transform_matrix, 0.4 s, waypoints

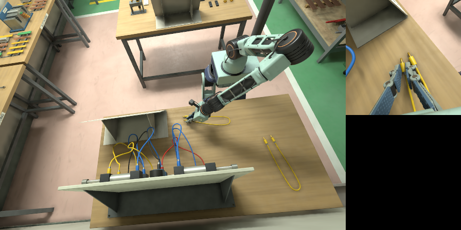R 302 -318 27, -16 -46 -87, -95 32 1, 13. Base. Camera 739 -357 967, -46 -6 -89, 9 99 -11
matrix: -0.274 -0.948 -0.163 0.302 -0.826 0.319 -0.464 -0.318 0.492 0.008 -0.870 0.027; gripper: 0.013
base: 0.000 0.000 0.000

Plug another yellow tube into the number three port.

matrix: -0.259 -0.953 -0.155 0.303 -0.831 0.302 -0.467 -0.315 0.493 0.008 -0.870 0.059; gripper: 0.000
